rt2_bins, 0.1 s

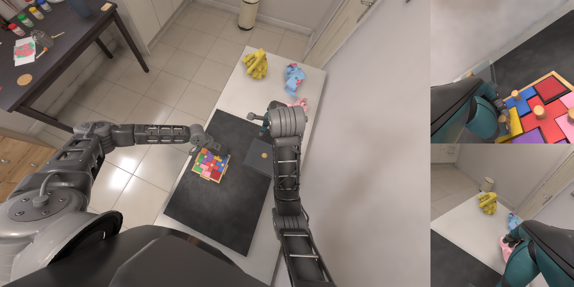R 527 -55 310, 0 0 -100, 100 0 0, 96, tips 15 -12 123, 21 106 124, 4 106 125, -13 107 122. L 381 78 48, 1 -4 -100, -10 99 -4, 7, tips 15 -37 125, 24 -59 125, 6 -58 125, -10 -43 57. Camera 207 21 824, 28 13 -95, 41 -91 0

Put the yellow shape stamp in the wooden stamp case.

0 128 128 128 128 128 128 0 128 128 128 128 128 128 128 128 128 128 128 128 128 128 128 128 128 128 226 128 130 128 128 126 128 128 126 128 128 128 128
